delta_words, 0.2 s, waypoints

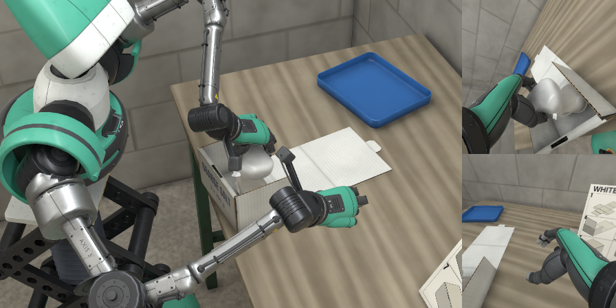R 138 1093 1073, -7 82 57, 98 -7 21, 70, tips 15 4 124, 24 89 125, 6 89 125, -10 41 66, -21 39 59. L -18 1128 1269, -13 93 33, -93 1 -37, 41, tips 15 -20 124, 24 -76 125, 7 -75 125, -10 -43 56, -22 -42 51. Base. Camera 1253, -4 66 75, 100 5 0

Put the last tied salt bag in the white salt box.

R up 1 tipaway 0 open 1t500500500i500500499m500500500r500500500l500500500 L down 49 near 2 tipaway 0 close 15t501484497i499509499m499505499r500501500l500500500 B500500500
